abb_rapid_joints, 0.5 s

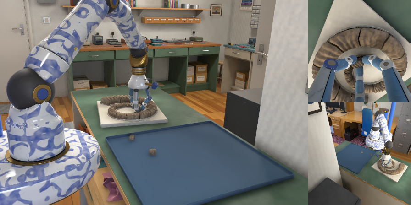R joints -26 41 17 90 -14 50 -127, 478 335 39, 0 0 -100, -100 9 0, 16, tips 0 -16 147, 12 8 146, -15 9 147. Torso joints 530. Base. Camera 78 -716 441, 39 86 -32, 91 -41 2
MoveAbsJ [-26.0,40.7,16.9,90.3,-13.8,50.1,-127.3], vmax, fine, tool0;
g_MoveTo 15.7;
Set_thumb [0.0,-15.8,146.8];
Set_index [12.0,8.1,146.4];
Set_middle [-14.9,8.7,146.7];
Set_torso [529.9];
Set_base [0.0,0.0,0.0];

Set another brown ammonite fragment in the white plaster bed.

MoveAbsJ [-25.9,40.7,17.1,90.1,-14.0,50.4,-127.9], vmax, fine, tool0;
g_MoveTo 0.8;
Set_thumb [-0.5,-11.0,144.9];
Set_index [11.0,8.0,145.8];
Set_middle [-9.3,2.2,143.4];
Set_base [0.1,0.1,0.0];
